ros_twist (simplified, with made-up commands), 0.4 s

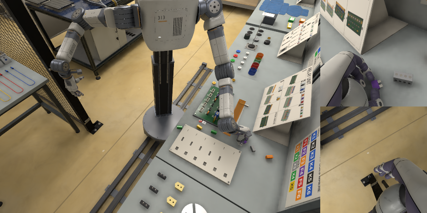R 62 -582 102, -66 24 -71, 67 -24 -71, 96, tips 15 -12 123, 21 106 124, 4 106 125, -13 107 122, -28 104 102. L 602 348 0, 39 22 -89, 50 -87 0, 7, tips 17 -31 106, 18 -61 107, 6 -45 65, -10 -42 58, -22 -41 52. Base. Camera 984 -191 910, -62 9 -78, 17 99 -2

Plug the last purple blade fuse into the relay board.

right_twist: {linear: {x: 0.000, y: 0.000, z: 0.000}, angular: {x: 0.00, y: 0.00, z: 0.00}}
right_gripper: {position: 0.096}
right_thumb: {thumb_x: 0.000, thumb_y: 0.000, thumb_z: 0.000}
right_index: {index_x: 0.000, index_y: 0.000, index_z: 0.000}
right_middle: {middle_x: 0.000, middle_y: 0.000, middle_z: 0.000}
right_ring: {ring_x: 0.000, ring_y: 0.000, ring_z: 0.000}
right_little: {little_x: 0.000, little_y: 0.000, little_z: 0.000}
left_twist: {linear: {x: 0.000, y: 0.000, z: 0.028}, angular: {x: 0.00, y: 0.00, z: 0.00}}
left_gripper: {position: 0.005}
left_thumb: {thumb_x: 0.000, thumb_y: 0.000, thumb_z: 0.000}
left_index: {index_x: 0.000, index_y: 0.000, index_z: 0.000}
left_middle: {middle_x: 0.000, middle_y: 0.003, middle_z: 0.003}
left_ring: {ring_x: 0.000, ring_y: 0.000, ring_z: 0.000}
left_little: {little_x: -0.002, little_y: 0.000, little_z: 0.003}
cmd_vel: {linear: {x: 0.000, y: 0.000}, angular: {z: 0.000}}
